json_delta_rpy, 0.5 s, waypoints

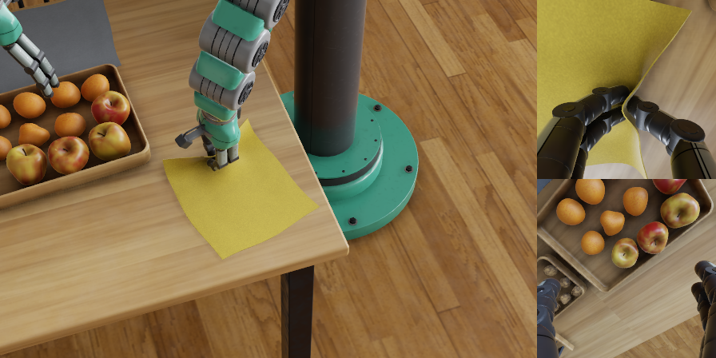R 706 -433 233, 0 0 -100, 9 100 0, 126, tips 0 -75 146, 12 74 147, -12 74 147. L 640 -118 23, -14 -15 -98, -68 -70 21, 0, tips 0 7 146, 12 -5 148, -12 -5 147. Camera 1632 198 1259, -61 -13 -78, -19 98 -2

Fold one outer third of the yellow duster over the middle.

{"right": {"position": {"x": -0.3, "y": 0.2, "z": -0.3}, "rotation": {"roll": 0.0, "pitch": 0.1, "yaw": 0.0}}, "left": {"position": {"x": 5.8, "y": 5.8, "z": 9.3}, "rotation": {"roll": -12.6, "pitch": 10.0, "yaw": -1.0}, "thumb": {"thumb_x": 0.0, "thumb_y": -8.5, "thumb_z": -3.7}, "index": {"index_x": 0.0, "index_y": 6.5, "index_z": -2.8}, "middle": {"middle_x": 0.0, "middle_y": 6.6, "middle_z": -2.8}}}
